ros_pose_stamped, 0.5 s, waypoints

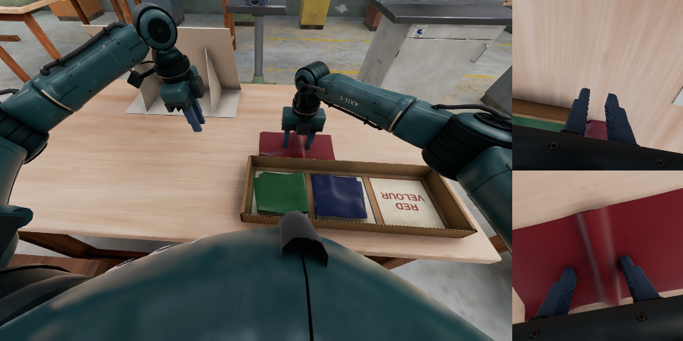R 556 -36 14, 0 0 -100, 10 -99 0, 57. L 474 230 123, 2 -13 -99, 100 8 0, 21. Base. Head 10 52. Camera 103 13 441, 61 11 -79, 17 -98 0
right_pose: {position: {x: 0.5560, y: -0.0361, z: 0.0140}, orientation: {x: -0.999, y: -0.052, z: -0.001, w: 0.000}}
right_gripper: {position: 0.0573}
left_pose: {position: {x: 0.4742, y: 0.2300, z: 0.1235}, orientation: {x: 0.675, y: 0.735, z: -0.043, w: 0.050}}
left_gripper: {position: 0.0212}
base: {forward: 0.0000, left: 0.0000, turn_left: 0.000}
head: {pan: 0.175, tilt: 0.907}

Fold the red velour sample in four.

right_pose: {position: {x: 0.5559, y: -0.0371, z: 0.0239}, orientation: {x: -0.999, y: -0.051, z: 0.001, w: -0.001}}
right_gripper: {position: 0.0569}
left_pose: {position: {x: 0.4743, y: 0.2298, z: 0.1228}, orientation: {x: 0.675, y: 0.735, z: -0.043, w: 0.050}}
base: {forward: -0.0002, left: -0.0001, turn_left: -0.001}
head: {pan: 0.173, tilt: 0.907}
